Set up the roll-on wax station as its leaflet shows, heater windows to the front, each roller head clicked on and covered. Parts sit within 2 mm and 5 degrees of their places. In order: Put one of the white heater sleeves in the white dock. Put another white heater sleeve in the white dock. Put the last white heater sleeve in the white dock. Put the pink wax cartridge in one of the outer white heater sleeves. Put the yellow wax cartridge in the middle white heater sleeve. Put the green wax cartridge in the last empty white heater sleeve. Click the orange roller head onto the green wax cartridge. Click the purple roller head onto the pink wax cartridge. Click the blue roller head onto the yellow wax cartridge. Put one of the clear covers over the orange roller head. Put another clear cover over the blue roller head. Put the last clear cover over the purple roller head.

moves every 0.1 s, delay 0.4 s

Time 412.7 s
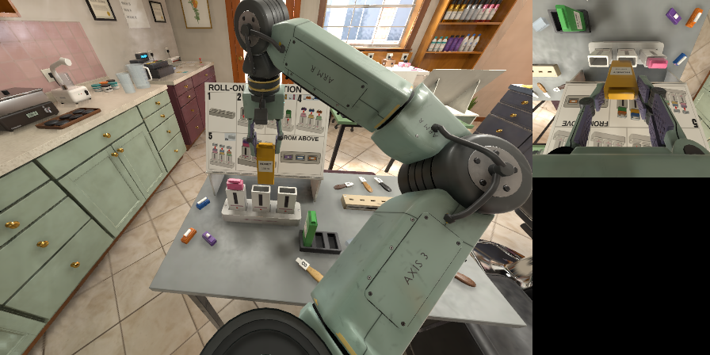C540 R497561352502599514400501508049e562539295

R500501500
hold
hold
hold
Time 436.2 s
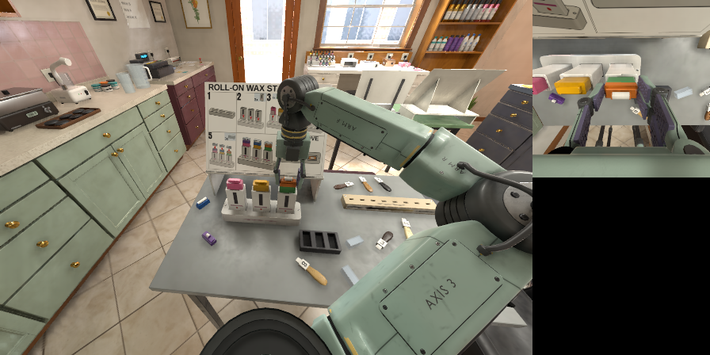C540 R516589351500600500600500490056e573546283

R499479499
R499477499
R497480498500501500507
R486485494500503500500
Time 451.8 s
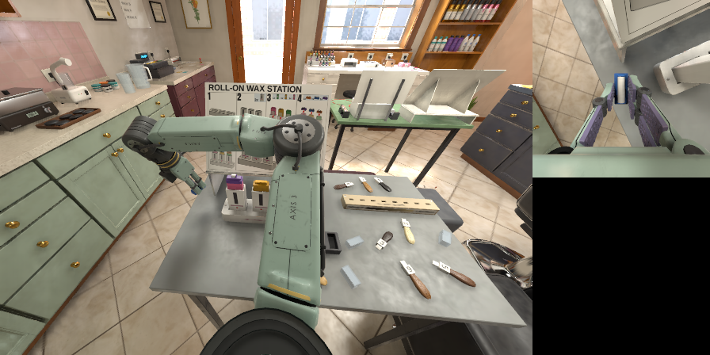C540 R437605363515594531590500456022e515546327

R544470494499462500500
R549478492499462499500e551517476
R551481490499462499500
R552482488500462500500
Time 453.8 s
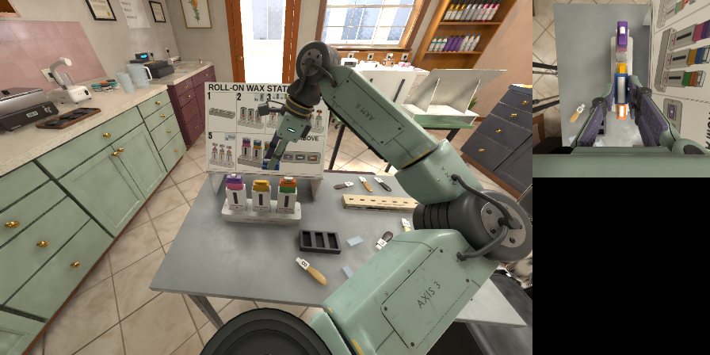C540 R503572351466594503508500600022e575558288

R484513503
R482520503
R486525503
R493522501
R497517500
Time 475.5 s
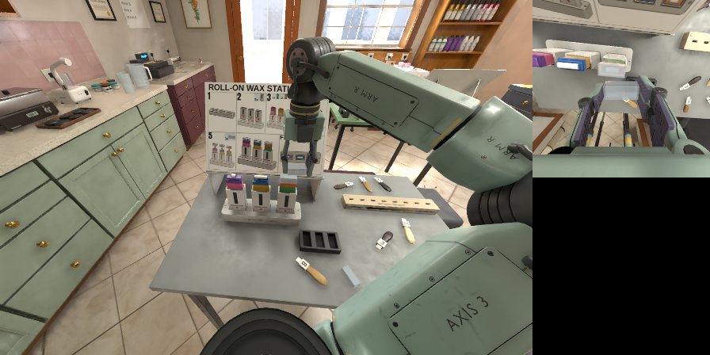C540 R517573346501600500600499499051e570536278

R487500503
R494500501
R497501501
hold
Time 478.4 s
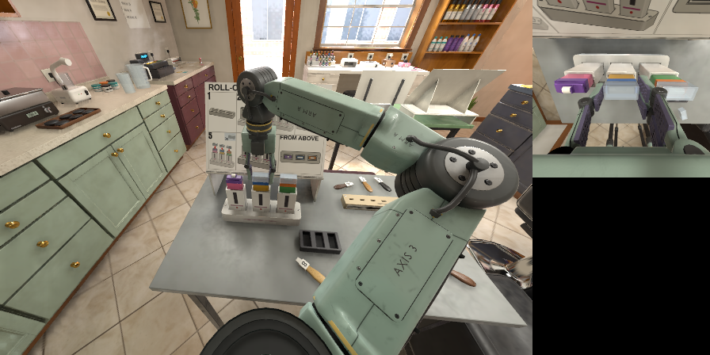C540 R495586353500600500600500492053e563542296

hold
hold
R500489500
R501479500
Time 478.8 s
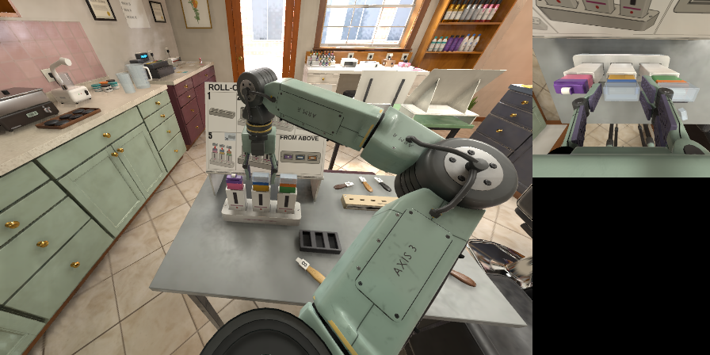C540 R495586353500600500600500492063e563542296

R504479497
R509483492500501500507
R521491480500506500500
R532497469500511500500
R539502464500516500500
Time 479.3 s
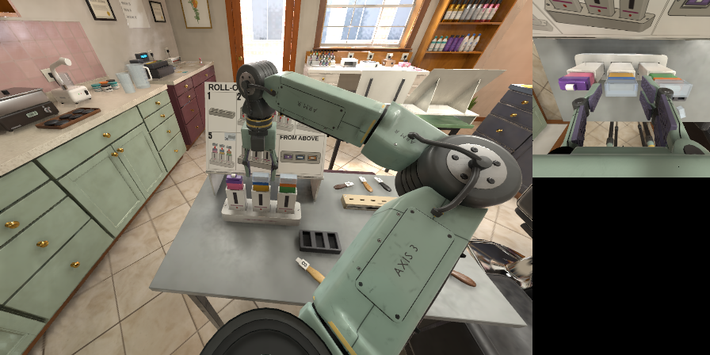C540 R495582353500600500600500492063e562540295

R541506464499519500500
R541512464499521500500
R542516464499521500500e523514447
R541521465499521500500
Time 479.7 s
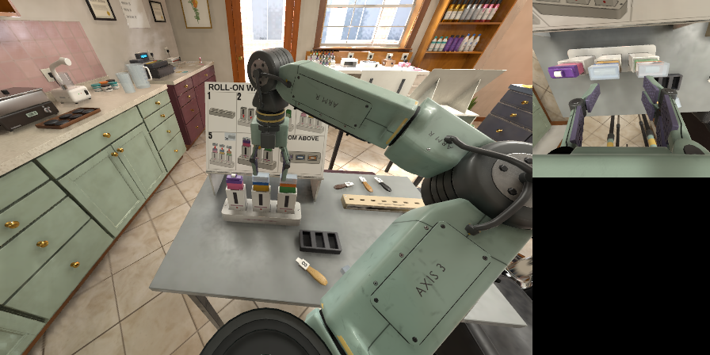C540 R504577344500600501599500483070e568538285

R541525467499521500500
R539529469499521500500
R538532469499522500500
R536532468499521500500
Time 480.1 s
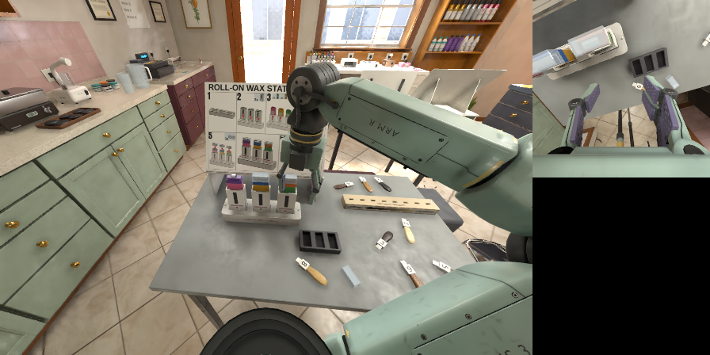C540 R521581329500600501589500455070e579542263

R534531468500521500500
R530529471500519499500
R527528473499517499500
R521524478499514500500
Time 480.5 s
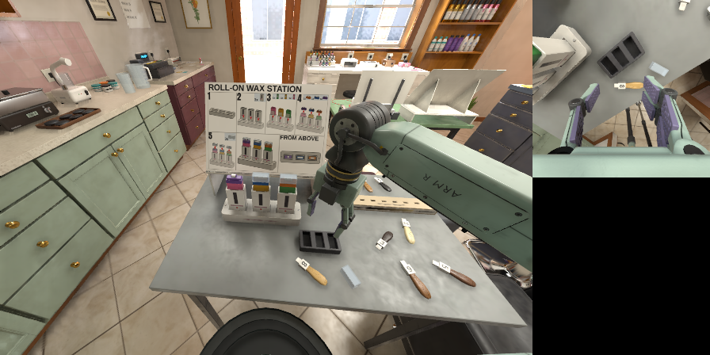C540 R538594315500600501571501429070e584550239

R516521483500512500500
R510516490500508499500
R504510495500504499500
R501505498
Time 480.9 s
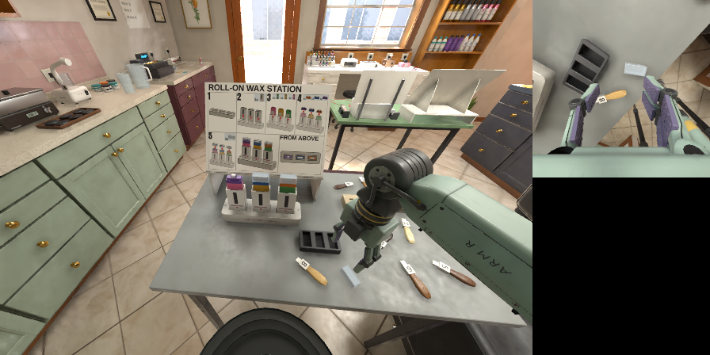C540 R552607302500600500547500412070e582558218

R500501500
hold
hold
R500511501500499500500
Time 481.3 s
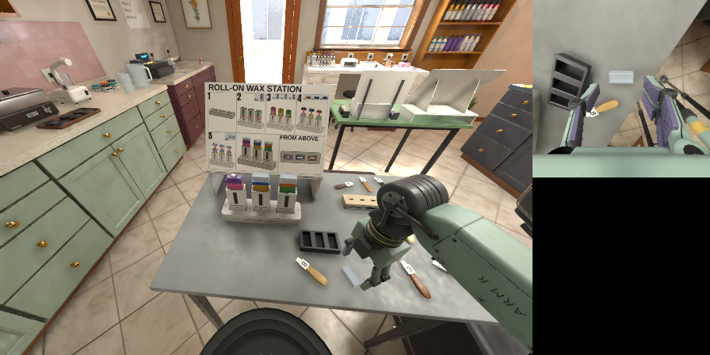C540 R556614297500600501535500407070e580562210

R500522501
R500527501499499500500
R500526500
R500522499e502513499
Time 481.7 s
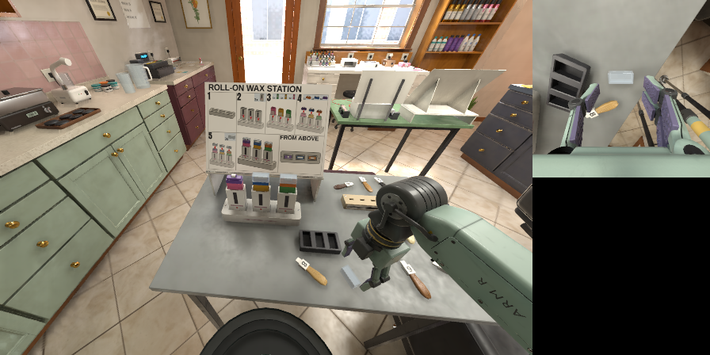C540 R556614297500600500535500406070e581562210

R501516500e502513498
R500508500e501507499
R500502500e500500499
hold
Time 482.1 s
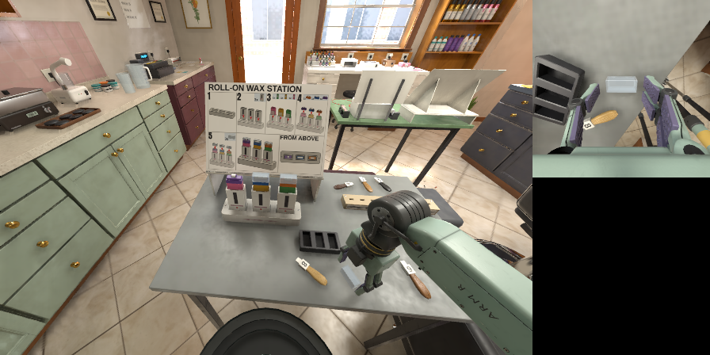C540 R557625297500600499537499407070e582567211

R500500500500500500460
R500500500500500500460
R500500500500500500460
hold
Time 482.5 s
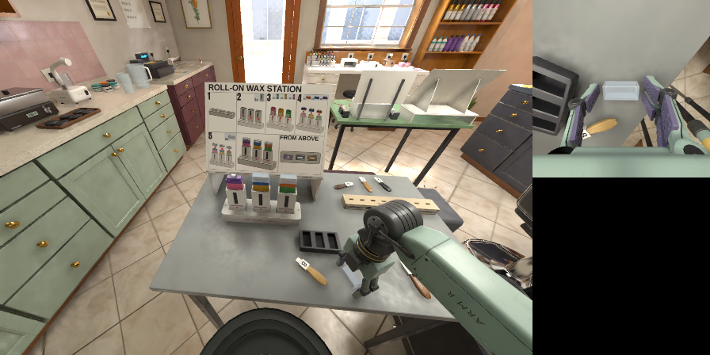C540 R557629297500600500537500407070e582570211

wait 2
R500500500500500500460
R500500500500500500460
R500500500500500500460
R500500500500500500490
R500498500500500500490
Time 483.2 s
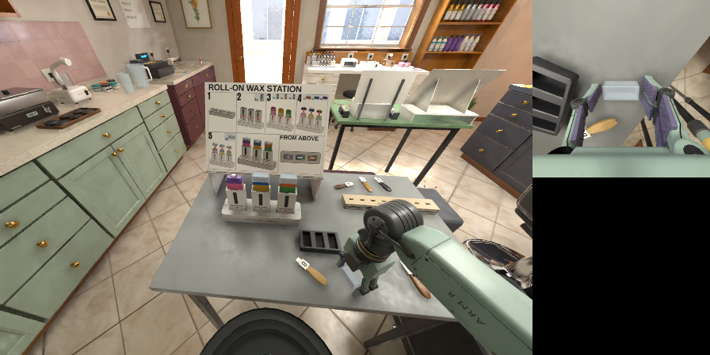C540 R557629297500600500537500407062e582570211

R500487500500500500490
R500475500
R500470500
R501473501
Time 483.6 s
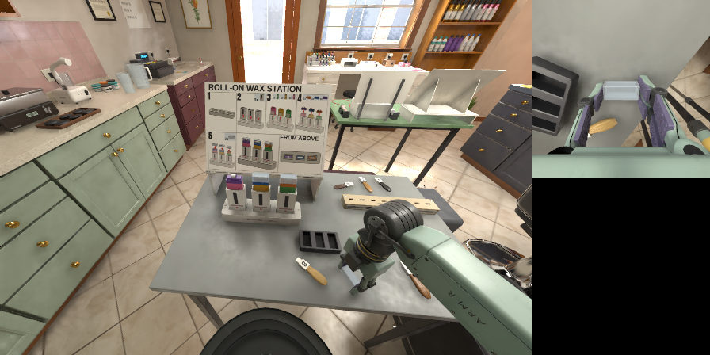C540 R557629297500600500537500407051e582570211

R501483501
hold
hold
hold
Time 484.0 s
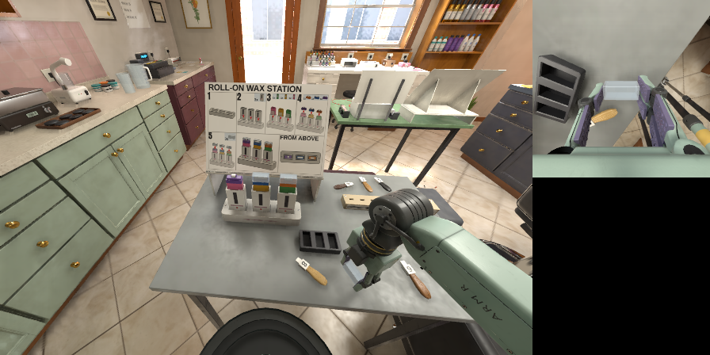C540 R557621297501600500537500407051e581565211

hold
R490493505
R480484511500499500500
R470477517500494500500
R464474521500489501500
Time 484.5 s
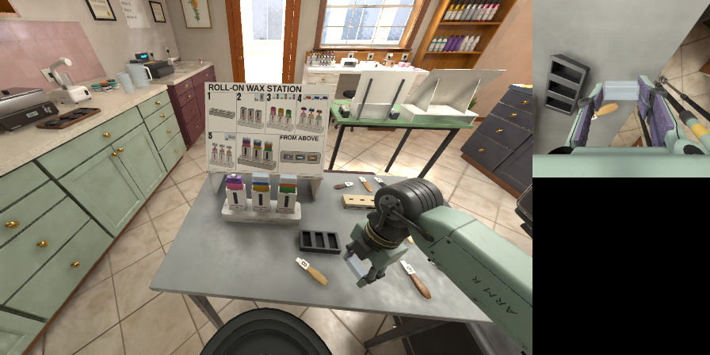C540 R557616297500600500537500407051e581563211

R459471523500485501500
R460471523500484501500
R460471524500483501500
R459472526500482501500
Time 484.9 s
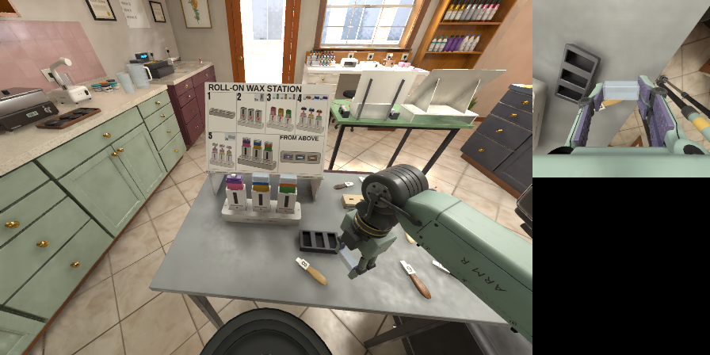C540 R549610302501600500540500408051e583558218

R459473527501482501500e493484552
R458472528501482500500e489484554
R459474528500483500500
R458476529500483501500
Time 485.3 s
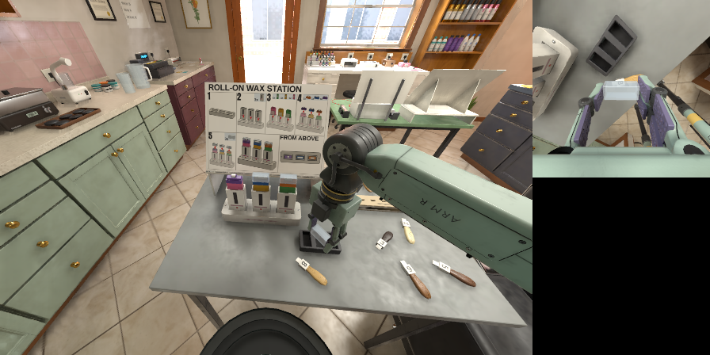C540 R532598312500600499560499420051e583548239

R459478529501483501500e481501558
R459479529501482500500e478504558
R459482529500482500500
R459483530500483500500
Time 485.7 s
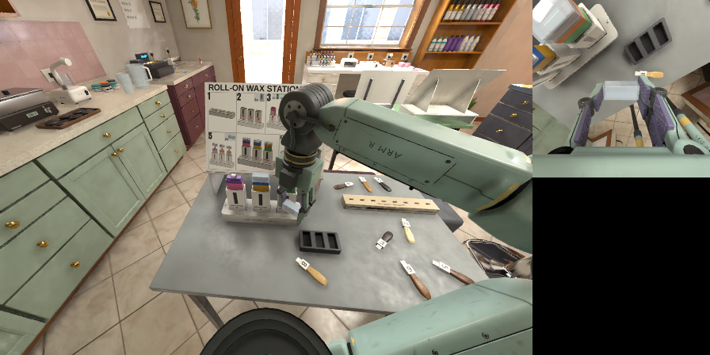C540 R514586324501600499579499439051e578540263

R460485529501483501500
R462486528501484501500
R466489526501486500500
R474493520501489500500
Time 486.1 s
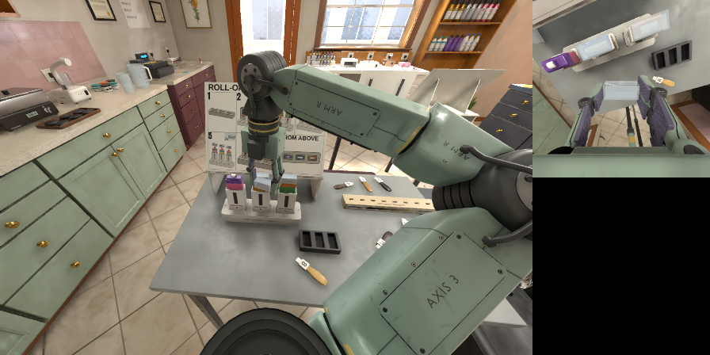C540 R495576336500600499593499463051e567538287

R483496514501494501500
R491500508501498501500
R496501504
R499501502
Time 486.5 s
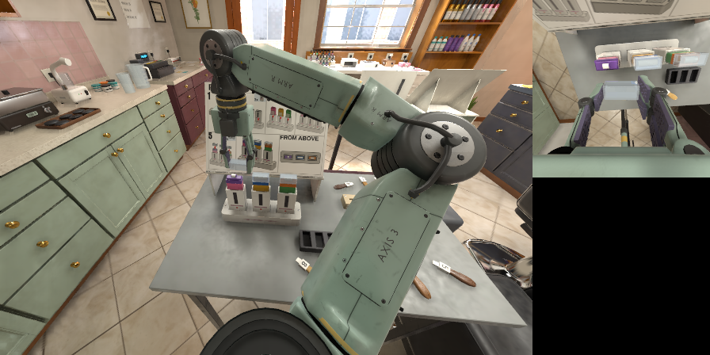C540 R479570348501600499599499486051e552535303

R500502501
hold
hold
hold
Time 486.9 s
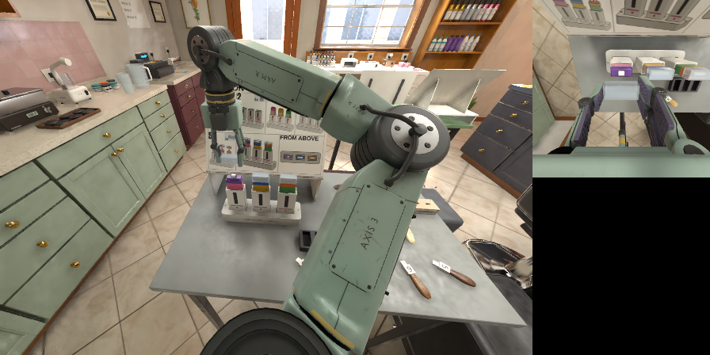C540 R473569353500600500600500492051e547535307

R501510502
R501520504
R501524504
R500523502
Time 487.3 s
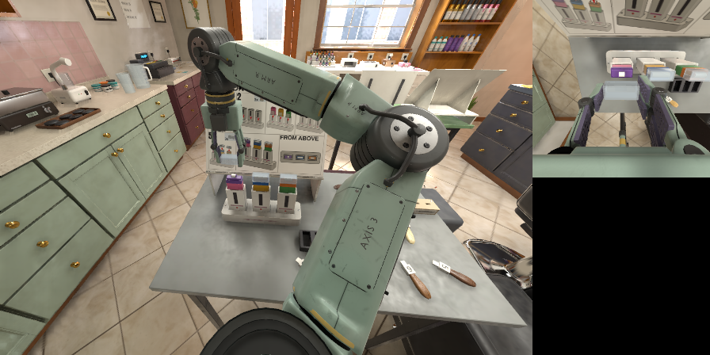C540 R473570353500600500600500491051e547535307

R500518500
R501513500
R501510500
R500509501
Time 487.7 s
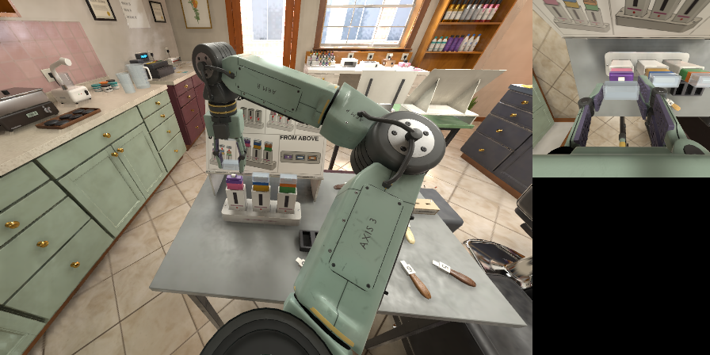C540 R474577354500600500600500491051e548538308

R500509500
R500509499
R500508500
R499508500
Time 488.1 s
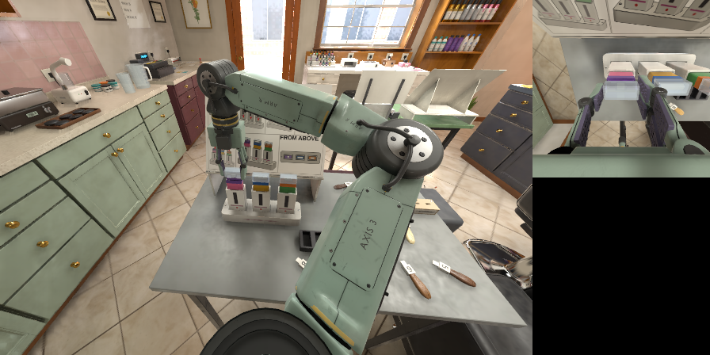C540 R474583354500600500600500491051e550541308

hold
hold
R500508501
hold
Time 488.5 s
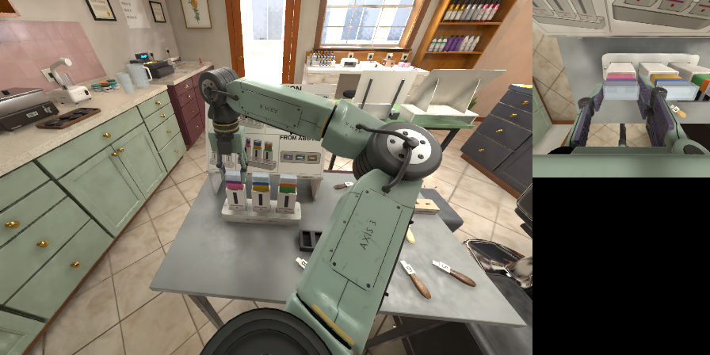C540 R474586354500600500600500491051e550542309

hold
R500505501
R500503501500500500515
R500502501500500500511
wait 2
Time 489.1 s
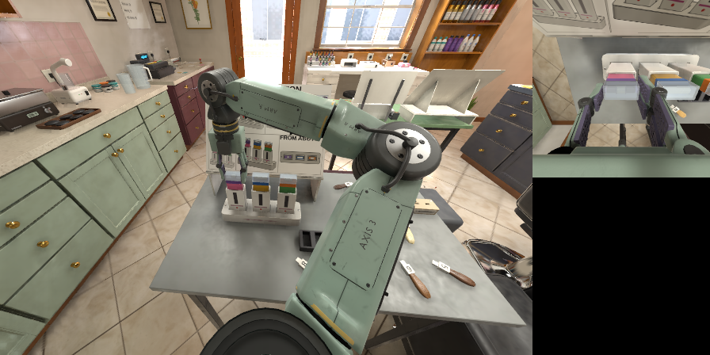C540 R474586354500600500600500491051e550542309

hold
hold
R500488500e498499501
R500477499
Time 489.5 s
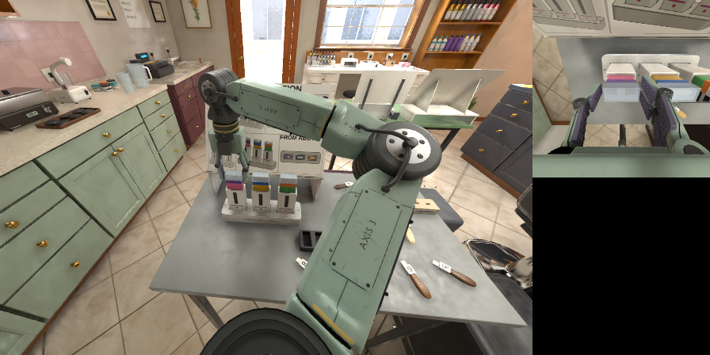C540 R474587354500600500600500491063e550542309

R500473494
R499475488500500500528
R499483477
R498492468
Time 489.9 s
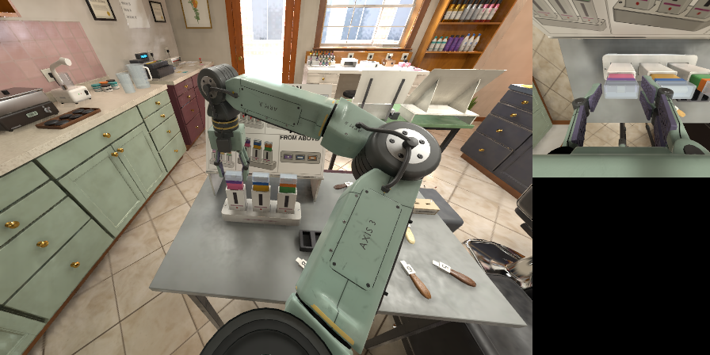C540 R474583354500600500600500491063e550542309

R498496471
R498497479
R499499490
R499500496
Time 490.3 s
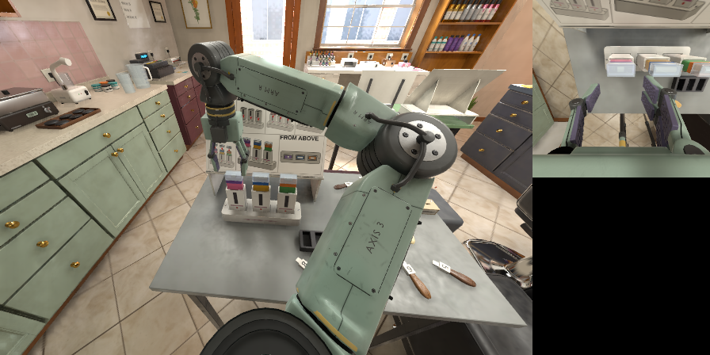C540 R473574347500600501600500491072e550537306

hold
hold
hold
hold
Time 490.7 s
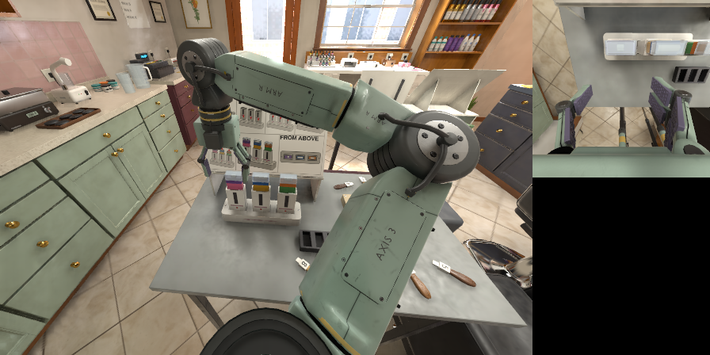C540 R473573339500600501600500491091e552535302

hold
hold
hold
hold
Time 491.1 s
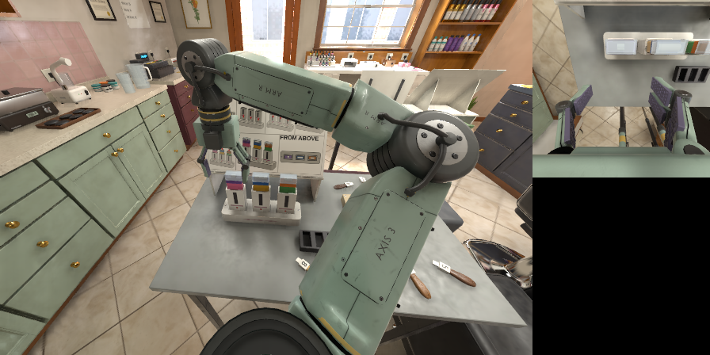C540 R473573339500600500600500491091e552535302

hold
hold
hold
hold
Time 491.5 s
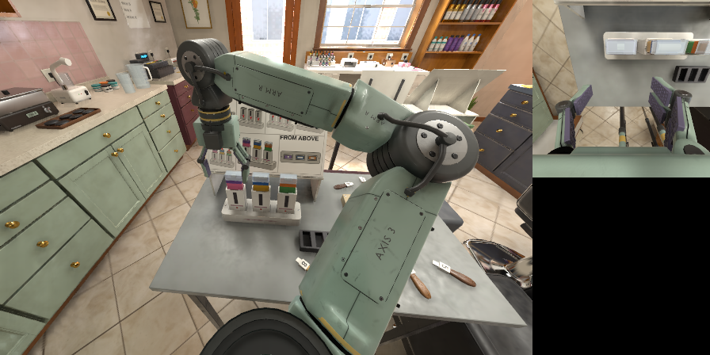C540 R473573339500600500600500491091e552535302

done
